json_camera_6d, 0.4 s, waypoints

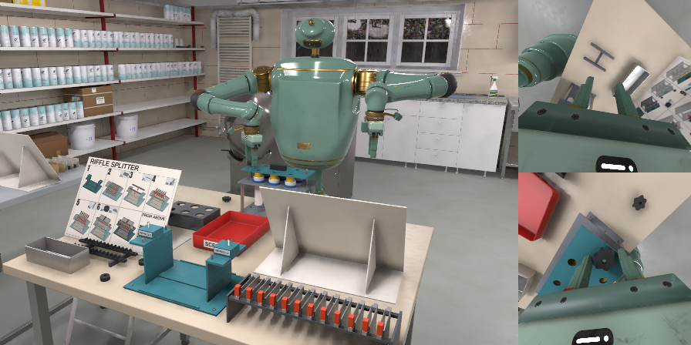R -32 -44 1829, -2 96 27, -44 -25 86, 48. L 412 -71 1603, -1 96 28, -11 27 -96, 40. Base. Camera 663, 1 -96 -27
{"right": {"position": [-0.032, -0.044, 1.829], "rotation": [-0.900, 0.104, -0.424, -0.436, -0.252, 0.864], "gripper": 0.048}, "left": {"position": [0.412, -0.071, 1.603], "rotation": [0.994, 0.037, -0.105, -0.111, 0.273, -0.956], "gripper": 0.040}, "base": [0.000, 0.000, 0.000]}

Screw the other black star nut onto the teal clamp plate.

{"right": {"position": [-0.032, -0.052, 1.826], "rotation": [-0.899, 0.105, -0.425, -0.437, -0.251, 0.863], "gripper": 0.048}, "left": {"position": [0.411, -0.071, 1.603], "rotation": [0.994, 0.037, -0.105, -0.111, 0.273, -0.956], "gripper": 0.040}, "base": [0.000, 0.000, 0.000]}
